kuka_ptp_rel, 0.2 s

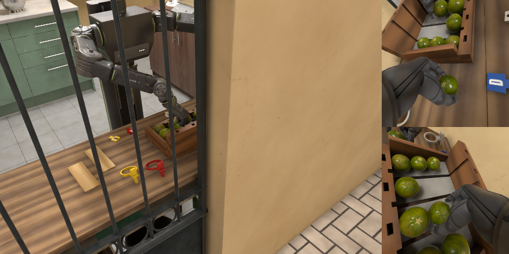R joints 93 22 -115 82 83 -40 27, 581 -31 67, -11 -9 -99, 76 63 -14, 43, tips 13 2 104, 13 78 107, 5 36 63, -8 34 55, -18 33 50. L joints 88 48 -113 89 100 -42 -13, 527 205 25, -22 10 -97, -62 75 22, 31, tips 13 -9 105, 13 -69 105, 5 -38 53, -8 -35 48, -18 -35 43. Torso joints 684. Base. Camera 1519 -639 841, -67 47 -57, 59 80 -3

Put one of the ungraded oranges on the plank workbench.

R: PTP_REL {A1 -0.14, A2 0.14, A3 -0.03, A4 0.14, A5 -0.28, A6 0.09, A7 0.14}
R: GRIP(42.8)
R: SET_thumb({thumb_x 0.0, thumb_y 0.7, thumb_z 0.1})
R: SET_index({index_x 0.0, index_y 0.7, index_z -1.1})
R: SET_middle({middle_x 0.0, middle_y 1.0, middle_z 0.1})
L: GRIP(42.0)
L: SET_thumb({thumb_x 0.0, thumb_y 5.3, thumb_z 0.0})
L: SET_index({index_x 0.1, index_y -5.7, index_z 0.1})
L: SET_middle({middle_x 0.0, middle_y 0.0, middle_z 5.1})
L: SET_ring({ring_x 0.1, ring_y 0.5, ring_z 5.2})
L: SET_little({little_x -0.6, little_y -0.8, little_z 2.4})
